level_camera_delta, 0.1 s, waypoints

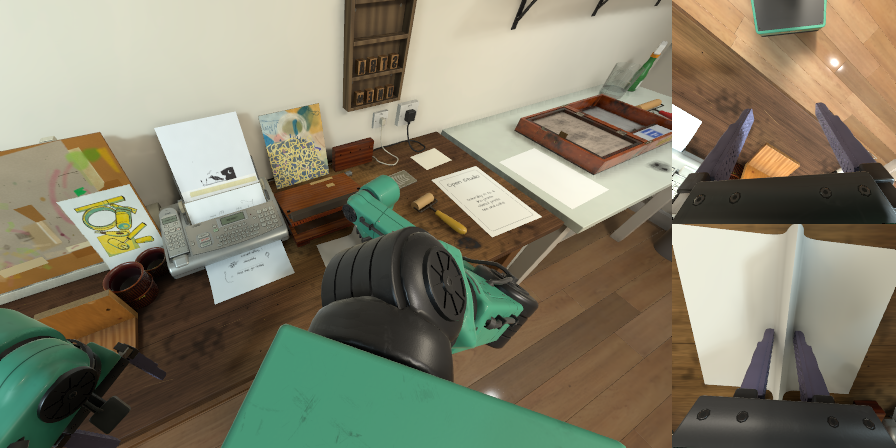R 95 629 451, 0 100 0, -93 0 -36, 25. L -299 489 80, 0 100 0, -33 0 -95, 80. Camera 647, 0 74 67, 100 0 0

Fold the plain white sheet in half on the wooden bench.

R500485500500500500490 L499500499500500500500
